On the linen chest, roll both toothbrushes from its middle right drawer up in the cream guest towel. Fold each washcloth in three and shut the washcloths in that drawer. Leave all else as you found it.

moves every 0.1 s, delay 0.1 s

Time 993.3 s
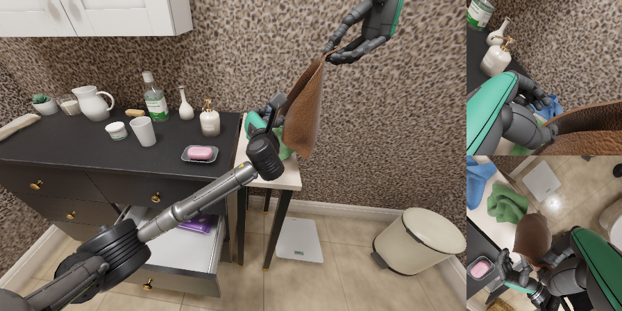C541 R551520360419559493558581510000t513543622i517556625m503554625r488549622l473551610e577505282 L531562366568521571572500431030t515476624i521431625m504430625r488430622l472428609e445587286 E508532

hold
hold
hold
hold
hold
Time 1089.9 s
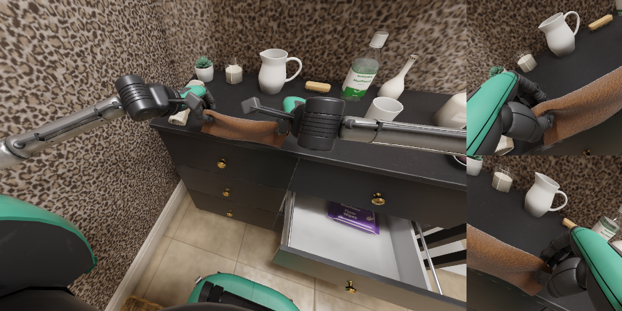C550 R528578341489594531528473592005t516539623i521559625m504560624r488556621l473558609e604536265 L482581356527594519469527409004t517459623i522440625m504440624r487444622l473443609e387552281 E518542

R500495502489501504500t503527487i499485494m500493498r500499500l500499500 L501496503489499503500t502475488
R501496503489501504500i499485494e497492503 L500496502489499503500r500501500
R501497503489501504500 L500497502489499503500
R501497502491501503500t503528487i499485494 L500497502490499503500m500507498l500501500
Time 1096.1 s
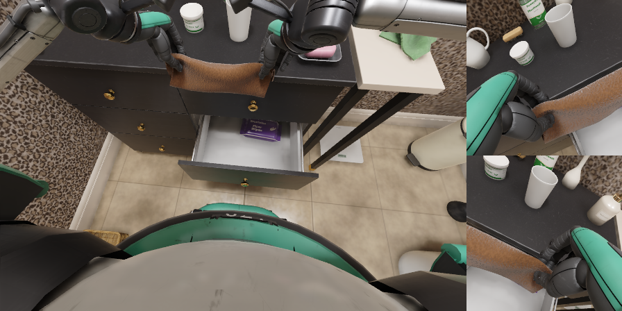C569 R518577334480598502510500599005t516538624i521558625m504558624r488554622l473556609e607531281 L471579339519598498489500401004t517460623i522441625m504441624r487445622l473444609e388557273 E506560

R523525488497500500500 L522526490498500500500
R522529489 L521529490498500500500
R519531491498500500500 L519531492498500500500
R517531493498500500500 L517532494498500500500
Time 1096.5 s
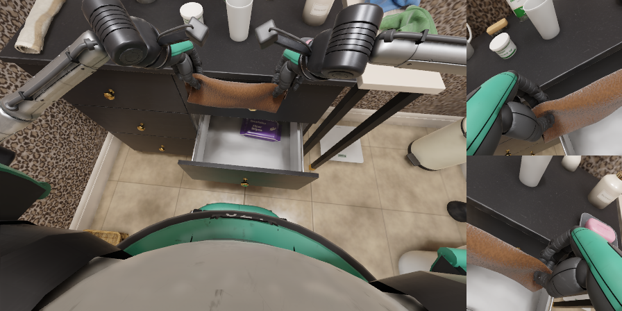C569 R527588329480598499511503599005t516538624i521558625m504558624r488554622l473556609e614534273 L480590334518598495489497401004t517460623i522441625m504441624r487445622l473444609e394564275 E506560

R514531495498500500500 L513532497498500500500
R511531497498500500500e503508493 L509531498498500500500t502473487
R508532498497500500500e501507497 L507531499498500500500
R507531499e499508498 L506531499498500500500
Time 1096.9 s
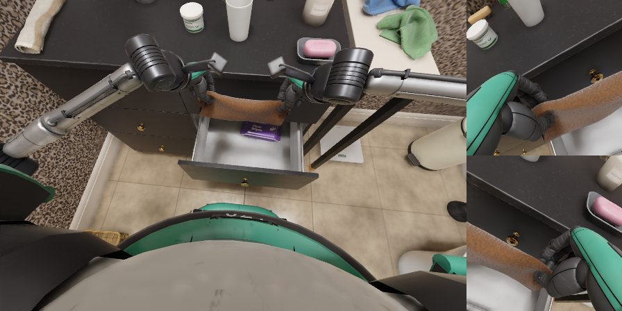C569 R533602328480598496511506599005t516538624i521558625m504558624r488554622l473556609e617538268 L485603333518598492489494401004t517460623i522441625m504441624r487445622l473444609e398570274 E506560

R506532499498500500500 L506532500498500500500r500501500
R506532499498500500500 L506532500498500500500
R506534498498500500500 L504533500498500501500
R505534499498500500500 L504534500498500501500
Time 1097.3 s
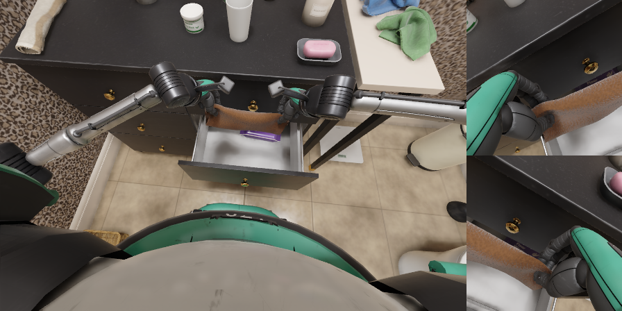C569 R535616327480598493510509599005t516538624i521558625m504558624r488554622l473556609e616543268 L488617333518598489489490401004t517460623i522441625m504441624r487446622l473444609e401575272 E506560

R504534499498500500500 L503534500498500500500e506507498
R503534499498500500500 L503534499498500500500
R503532499498500500500e494510504 L501531500498500500500
R502528500e494509504 L501528500
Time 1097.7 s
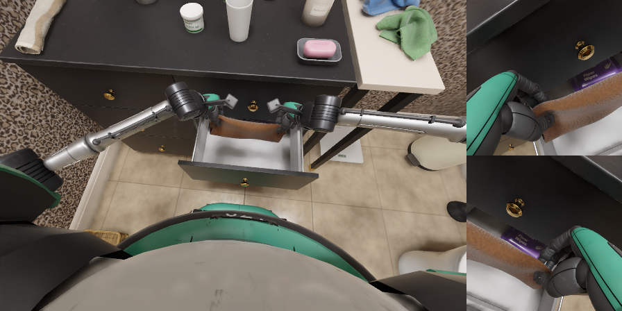C569 R537630327480597490510513599005t516538624i521558625m504558624r488554622l473556609e615548268 L489631332517597486489487401004t517460623i522441625m504441624r488446622l473444609e404578271 E506560

R501521500499500500500e495507503 L500522500499500500500
R501515499 L500515500
R501507500 L500507500
hold
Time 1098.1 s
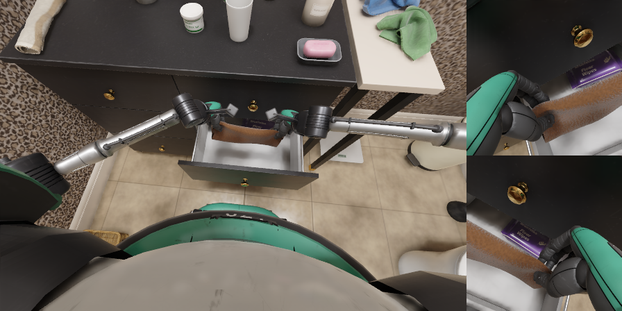C569 R537638327480597488510514598005t516538624i521558625m504558624r488554622l473556609e612552269 L489640333517597484489486402004t517460623i522441625m504441624r488446622l473444609e406580270 E506560

hold
hold
R500500500
hold
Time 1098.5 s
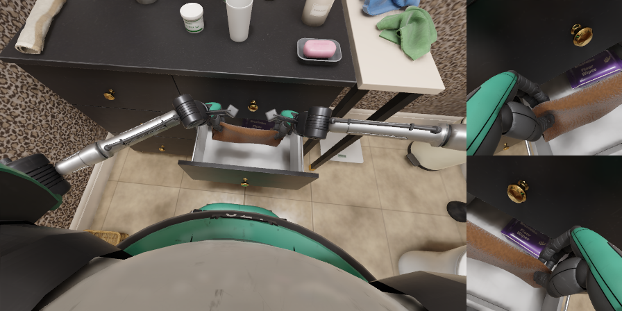C569 R537639327480597488510514598005t516538624i521558625m504558624r488554622l473556609e612552269 L489640332517597485489486402004t517460623i522441625m505441624r488446622l473444609e406581270 E506560

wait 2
R500502500e501509495 L499502500499500500500e501506498
R499510499499500500500e502530486 L499509499e505519492
R499521498e502549480 L500520498e508533487
R500527498499500500500e501556479 L500527499499500500500e510540486
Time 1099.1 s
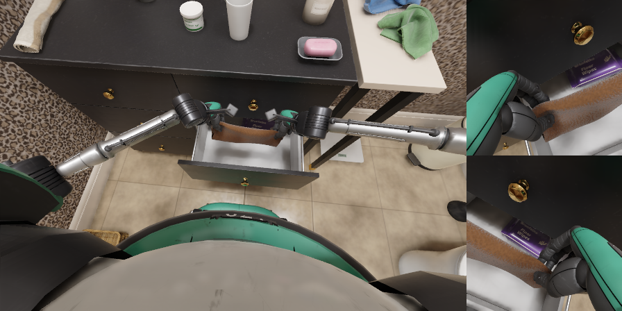C569 R537639327480597488510514598005t516538624i521558625m504558624r488554622l473556609e612556266 L489640332517597484489486402004t517460623i522441625m505441624r488446622l473444609e407582268 E506560

R499529499e498556480 L500529500e511541486
R499524500e498548484 L500524500e509537489
R498520500e498544486 L500520500e507534491
R499516501e497543486 L500516500e508534491
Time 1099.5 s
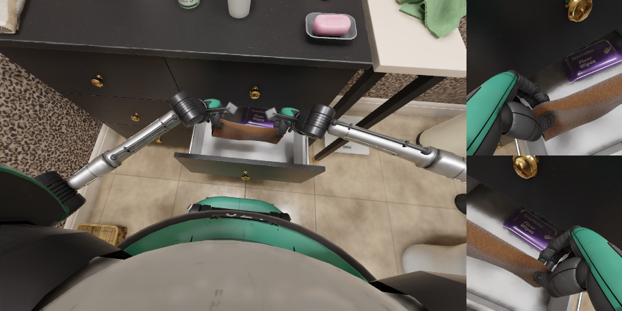C572 R536640321479597487511516598005t516538624i521557625m504558624r488554622l473556609e611567254 L488641327518597483489485402004t517460623i522441625m505441624r488446622l473444609e410587257 E506560

R498510501501499500500e496541485 L500510501501500501500e509532491
R499501501e495527487 L500501501e508520492
Re497511492
hold
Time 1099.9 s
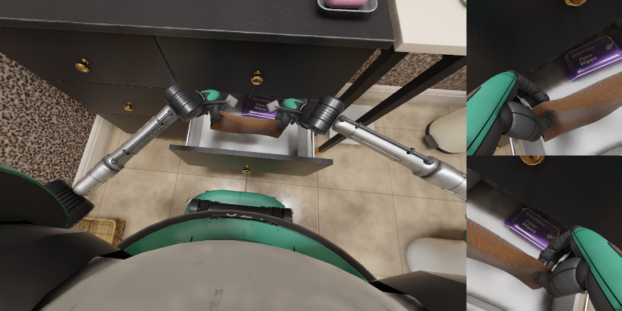C575 R536634317480597488510514598005t516538624i521558625m504558624r488554622l473556609e609573244 L488635322517597484489486402004t517460623i522441625m505441624r488446622l473444609e413590249 E506560

hold
hold
R500501500
hold
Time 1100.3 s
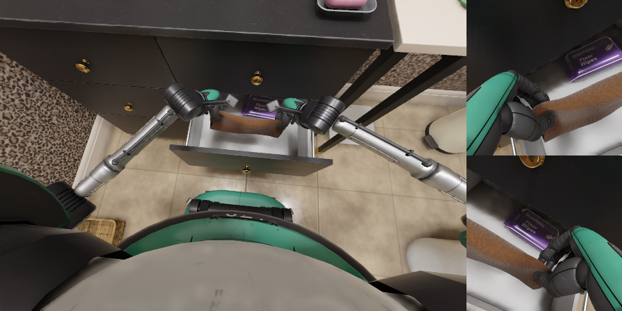C575 R536634318480597488510514598005t516538624i521558625m504558624r488554622l473556609e609574244 L488635323517597484489486402004t517460623i522441625m504441624r488446622l473444609e413590249 E506560

R500502500 L500502500
R500506500 L500506500
R500512501 L500512501
R501517502 L501517502
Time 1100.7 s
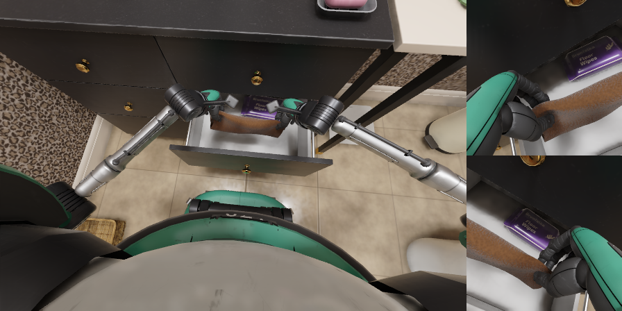C575 R536635318480597488510514598005t516538624i521558625m504558624r488554622l473556609e609574244 L488636323517597484489486402004t517460623i522441625m505441624r488446622l473444609e413590249 E506560

R501522502 L501522503499499499500
R501525503 L501525504
R500527505499500501500 L500527505499500500500
R501527506 L500527506
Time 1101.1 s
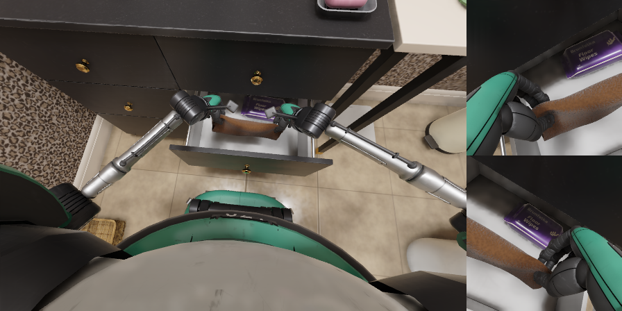C575 R536644319480597488510515598005t516538624i521558625m504558624r488554622l473556609e606577243 L488645324518597483490485402004t517460623i522441625m505441624r488446622l473444609e415591248 E506560

R501527506 L501527506
R501526506 L501527506
R501526506 L501526507
R501526507e489506507 L501526508
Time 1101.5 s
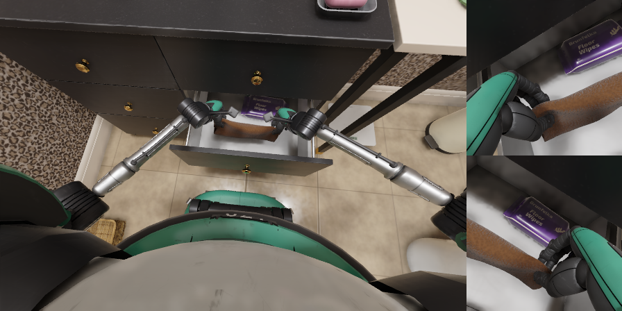C575 R536655322479597487510516598005t516538624i521557625m504558624r488554622l473556609e602580244 L489657327518597483490484402004t517460623i522441625m505441624r488446622l473444609e419593250 E506560

R501526509 L501526509
R502525511501501499500 L501526510
R502524510 L500524511
R502521510501500500500 L500521510501500500500
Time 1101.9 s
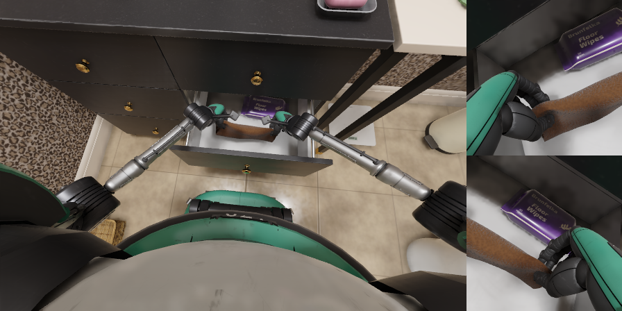C575 R536667326479597487511516598005t516538624i521558625m504558624r488554622l473556609e596583247 L489668331518597483490484402004t517460623i522441625m505441624r488446622l473444609e424594252 E506560

R501516509 L501517508
R501512506501500500500 L501513506
R500507504 L501507504
hold
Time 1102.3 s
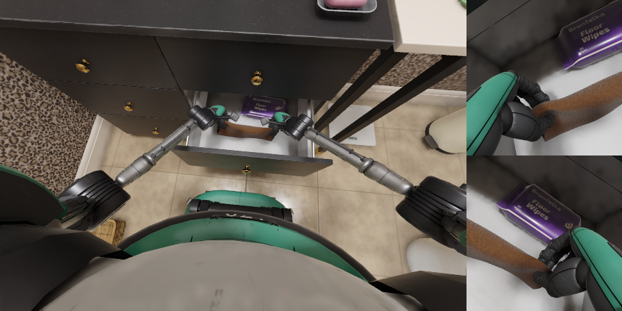C575 R537674329479597488510515598005t516538624i521558625m504558624r488554622l473556609e592586250 L489676334518597484490485402004t517460623i522441625m505441624r488446622l473444609e429595256 E506560

hold
hold
hold
R500502501 L499502501
R501505502501500500500 L500505503501500499500
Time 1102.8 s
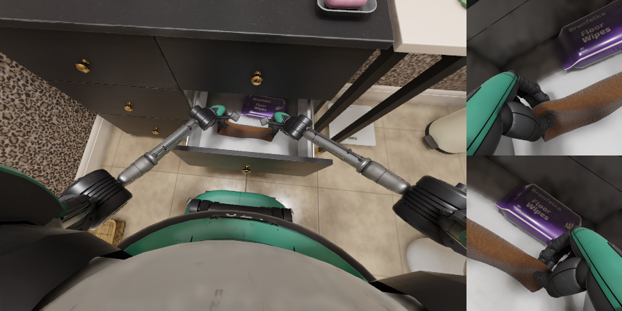C575 R537675330479597488511514598005t516538624i521558625m504558624r488554622l473556609e591586250 L490676335518597484490486402004t517460623i522441625m505441624r488446622l473444609e429595256 E506560

R500508504 L501508504
R501510504501500500500 L500510504501500500500
R501511503 L501511503501500500500
R501511502502500499500 L500512502502500500500
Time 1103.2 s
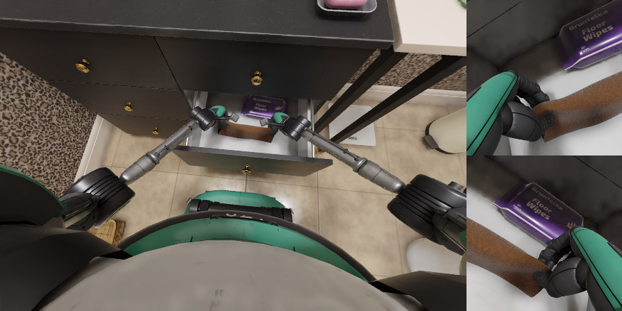C575 R537678331479597489511513599005t516538624i521558625m504558624r488554622l473556609e589587251 L490679336518597485490487401004t517460623i522441625m504441624r488446622l473444609e431595257 E506560

R500511501 L500511501
R500511500502500500500 L500511500502500500500
R499511498502500500500 L500511498502500500500
R500511496503500500500 L499511496502499500500
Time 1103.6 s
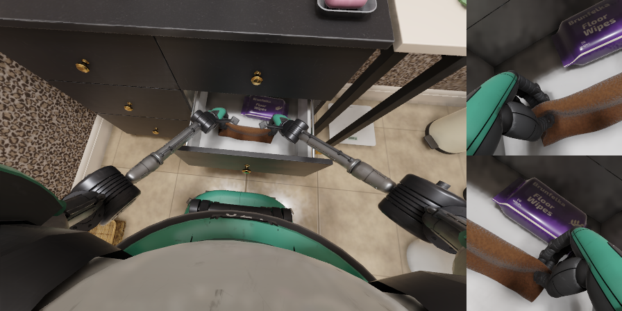C575 R537683332480598492511511599005t516538624i521558625m504558624r488554622l473556609e585588251 L490684337518597488489489401004t517460623i522441625m504441624r488446622l473444609e434595258 E506560

R499508495 L500508496502499500500
R499505496502500500500 L500506496502500500500
R500503498
hold
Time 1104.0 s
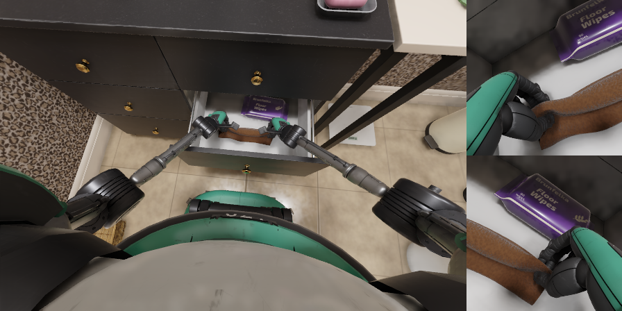C575 R537686331480598495511507599005t516538624i521558625m504558624r488554622l473556609e583590249 L490688336518598491490492401004t517460623i522441625m504441624r488446622l473444609e436596256 E506560

R500501499 L500500500
R500501499
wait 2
Rt502527488i499486495m500494498 Lt502476489i498515495r500499500
Rt501515494i499492497m500497499r500502500l500503500 Lt500487495i498509497m500504499r500497500l500498500
Rt499498500i499502500m500503501r500508500l499508500 L500501500t499504500i499499499m500497500r500492500l500494500
Rt499493500i500505500m500505501l499509500 Lt499509501i500496500m500496501r500492500
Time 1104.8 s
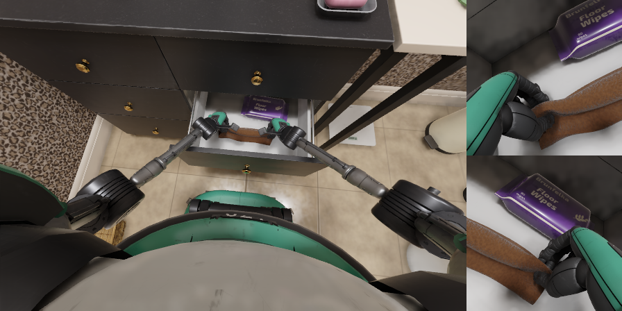C575 R537686331480598495511507599005t516538624i521558625m504558624r488555622l473556609e583590249 L490688335518598491490493401005t516460623i521441625m504441624r488445622l473443609e436596256 E506560

Rt499493501i500505501m500505501r500507500l500507500 L500500500t498510501i500496500m500496501r500493500l500493500
Rt499494500i500504500 Lt499508501m499497501
Ri500502500m500503500 Lt499504500i500499500m500499500
Rt500499500i500501500 Lt500499500
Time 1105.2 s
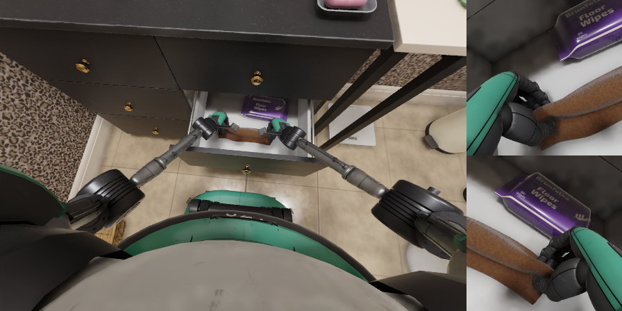C575 R537687330480598495511507599018t515530625i521563625m504563625r488563622l472566609e583590249 L490688335518598491490492401019t515471624i521436625m504437625r487436622l473435609e436596256 E506560

Rt500497500i500504500m500507500r500505500l500505500 Lt500503500i500496500m500496500r500495500l500495500
Rm500507501
Ri500503500 Lt500503500
R500500500m499503501l500501500 Lr500499500
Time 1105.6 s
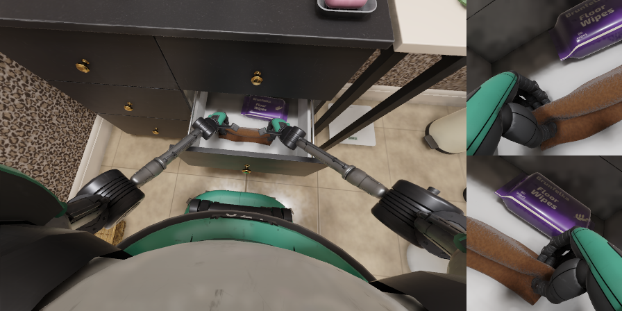C575 R537687330480598495511507599026t515527624i521567625m504569625r488567622l473569609e583590249 L490688335518598491490492401025t515473625i521433625m504433625r487432622l473431609e436596256 E506560

Rt500495500i500505500m499507500r500505500l500505500 Lt500504500i500496500m500496500r500496500l500496500
Rm500507500r500505500 Lt500505500i500495500m500495500r500495500l500495500
Rt500495500i500504500m500506500
Rm500503500
